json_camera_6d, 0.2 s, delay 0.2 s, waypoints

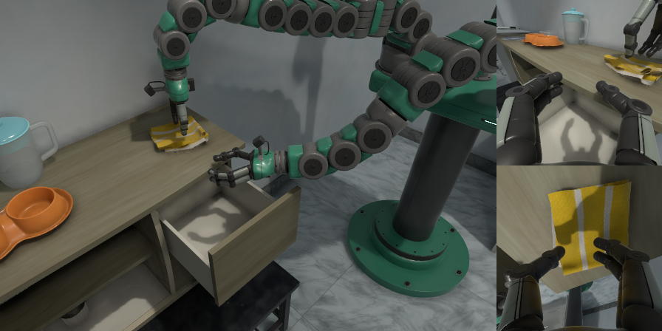R -189 -117 1014, -1 77 64, -34 -60 72, 42, tips 0 -30 145, 12 29 147, -12 29 146. L -79 3 912, -99 6 15, 7 -63 77, 50, tips 0 34 145, 12 -33 146, -12 -33 147. Camera 1407, -2 -77 -64
{"right": {"position": [-0.189, -0.117, 1.014], "rotation": [-0.942, 0.203, -0.267, -0.335, -0.603, 0.724], "gripper": 0.042, "thumb": [0.000, -0.030, 0.145], "index": [0.012, 0.029, 0.147], "middle": [-0.012, 0.029, 0.146]}, "left": {"position": [-0.079, 0.003, 0.912], "rotation": [-0.140, -0.775, -0.616, 0.075, -0.628, 0.774], "gripper": 0.050, "thumb": [0.000, 0.034, 0.145], "index": [0.012, -0.033, 0.146], "middle": [-0.012, -0.033, 0.147]}}

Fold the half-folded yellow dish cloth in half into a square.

{"right": {"position": [-0.189, -0.101, 1.030], "rotation": [-0.942, 0.203, -0.267, -0.335, -0.603, 0.724], "gripper": 0.042, "thumb": [0.000, -0.030, 0.145], "index": [0.012, 0.029, 0.147], "middle": [-0.012, 0.029, 0.146]}, "left": {"position": [-0.079, 0.003, 0.912], "rotation": [-0.141, -0.777, -0.613, 0.072, -0.626, 0.776], "gripper": 0.050, "thumb": [0.000, 0.034, 0.145], "index": [0.012, -0.033, 0.146], "middle": [-0.012, -0.032, 0.147]}}
